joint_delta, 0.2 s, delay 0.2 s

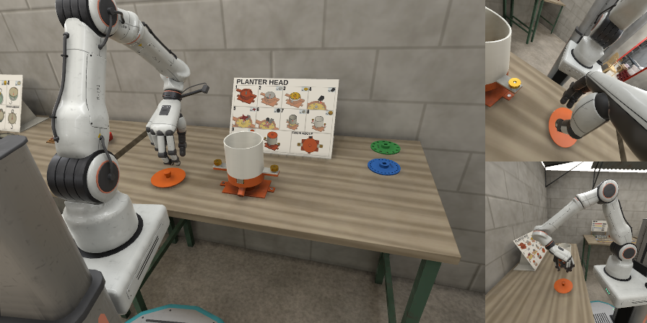R joints 7 22 107 -34 108 149, 431 -65 101, -2 -3 -100, -99 16 1, 41, tips 21 36 177, 34 97 178, 9 98 178, -14 57 94, -30 55 84. Torso joints 524. Base. Camera -460 -455 627, 84 15 -52, 13 -99 -7

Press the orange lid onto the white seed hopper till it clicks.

R412506525512444482501t500500500i500501500r500500500l500500500 B500500500
